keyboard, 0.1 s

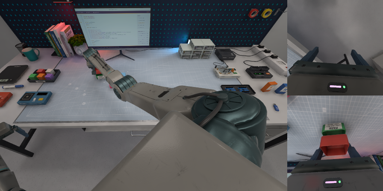R -335 573 768, -10 85 52, -98 0 -18, 74. L -647 611 215, 0 100 0, -70 0 -72, 110. Camera 646, 0 76 65, 100 0 0

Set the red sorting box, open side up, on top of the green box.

R> f3 x10
